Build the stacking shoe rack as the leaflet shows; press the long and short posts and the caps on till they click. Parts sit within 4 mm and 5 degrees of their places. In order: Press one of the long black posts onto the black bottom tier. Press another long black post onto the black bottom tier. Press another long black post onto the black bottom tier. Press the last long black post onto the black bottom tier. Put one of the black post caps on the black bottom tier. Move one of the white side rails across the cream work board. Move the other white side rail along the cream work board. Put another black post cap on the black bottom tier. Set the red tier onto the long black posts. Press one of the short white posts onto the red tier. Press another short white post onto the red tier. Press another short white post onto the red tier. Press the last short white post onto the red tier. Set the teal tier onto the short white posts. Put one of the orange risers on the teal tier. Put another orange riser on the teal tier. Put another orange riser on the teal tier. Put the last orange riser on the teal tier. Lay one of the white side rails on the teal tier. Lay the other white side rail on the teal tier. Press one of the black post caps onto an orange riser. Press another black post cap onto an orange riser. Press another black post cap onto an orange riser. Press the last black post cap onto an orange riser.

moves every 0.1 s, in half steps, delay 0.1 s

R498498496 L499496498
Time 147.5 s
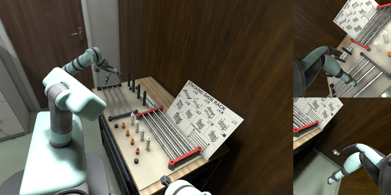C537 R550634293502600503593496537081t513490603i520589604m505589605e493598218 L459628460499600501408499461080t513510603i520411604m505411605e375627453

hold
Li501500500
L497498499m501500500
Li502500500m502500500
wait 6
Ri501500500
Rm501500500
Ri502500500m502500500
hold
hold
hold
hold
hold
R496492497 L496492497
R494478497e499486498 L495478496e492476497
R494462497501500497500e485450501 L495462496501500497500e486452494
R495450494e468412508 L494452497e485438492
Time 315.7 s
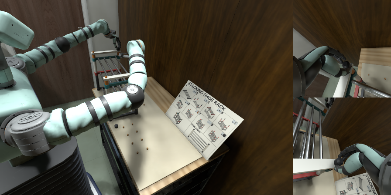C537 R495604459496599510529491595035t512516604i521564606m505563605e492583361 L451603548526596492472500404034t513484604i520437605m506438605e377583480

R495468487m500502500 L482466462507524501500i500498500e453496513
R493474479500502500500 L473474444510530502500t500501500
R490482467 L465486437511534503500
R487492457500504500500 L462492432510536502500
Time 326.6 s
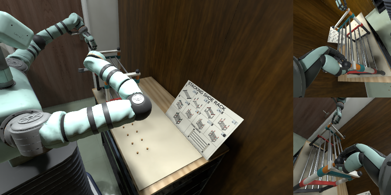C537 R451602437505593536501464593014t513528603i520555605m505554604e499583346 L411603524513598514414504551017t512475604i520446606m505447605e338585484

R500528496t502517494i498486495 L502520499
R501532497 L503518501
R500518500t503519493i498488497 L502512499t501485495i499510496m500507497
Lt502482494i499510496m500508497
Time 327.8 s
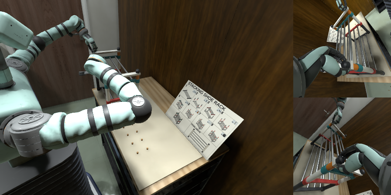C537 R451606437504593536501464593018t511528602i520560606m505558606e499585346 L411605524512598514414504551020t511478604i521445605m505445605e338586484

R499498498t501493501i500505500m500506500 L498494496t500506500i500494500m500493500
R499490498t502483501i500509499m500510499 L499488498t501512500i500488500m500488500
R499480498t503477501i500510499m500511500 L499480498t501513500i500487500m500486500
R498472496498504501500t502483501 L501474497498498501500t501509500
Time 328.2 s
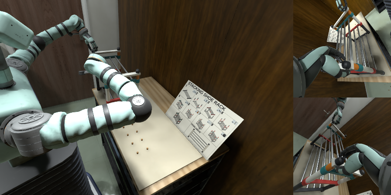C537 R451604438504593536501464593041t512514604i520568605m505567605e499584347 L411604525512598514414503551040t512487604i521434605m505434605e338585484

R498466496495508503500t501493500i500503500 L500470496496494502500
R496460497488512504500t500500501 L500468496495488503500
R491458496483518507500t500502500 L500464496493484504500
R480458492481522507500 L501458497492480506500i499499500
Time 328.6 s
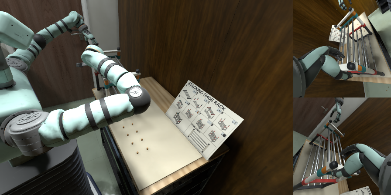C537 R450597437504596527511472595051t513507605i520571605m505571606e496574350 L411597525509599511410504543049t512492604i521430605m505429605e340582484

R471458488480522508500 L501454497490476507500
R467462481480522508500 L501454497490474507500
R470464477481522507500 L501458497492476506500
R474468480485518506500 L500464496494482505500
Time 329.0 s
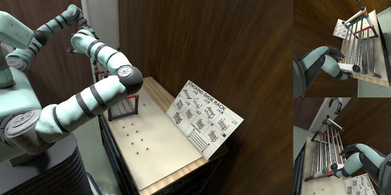C537 R444589434501599512529488595050t513508604i520571605m505571606e488559354 L411588526502600505403501526050t512492604i520430605m505429605e343577484

R478472484487514505500 L500472496496486505500
R488482490491510505500 L500482496496490502500
R495490494495506503500 L502488495498494501500
hold
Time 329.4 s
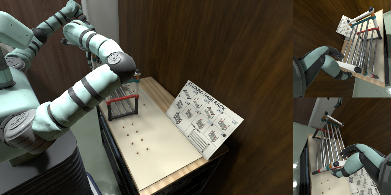C537 R441586432499600504537496593050t513508604i520571605m505571606e484552355 L411585525500600502402500518050t512492604i520430605m505429605e345574483

hold
hold
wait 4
L499496494
hold
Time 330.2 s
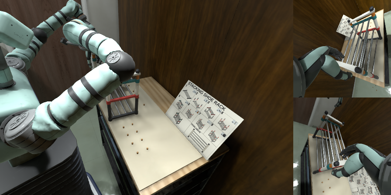C537 R441586432499600504537496593050t513508604i520571605m505571606e484552355 L411584525500600502402500518050t512492604i520430605m505429605e345574483

hold
hold
hold
hold
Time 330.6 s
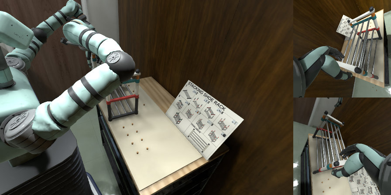C537 R441586432499600504537496593050t513508604i520571605m505571606e484552355 L411584525500600502402500518050t512492604i520430605m505429605e344574483

hold
hold
hold
hold
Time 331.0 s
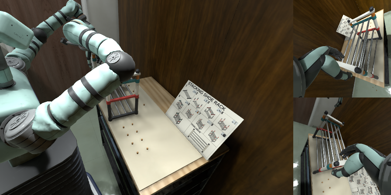C537 R441586432499600504537496593050t513508604i520571605m505571606e484552355 L411584525500600502402500518050t512492604i520430605m505429605e344574483

done
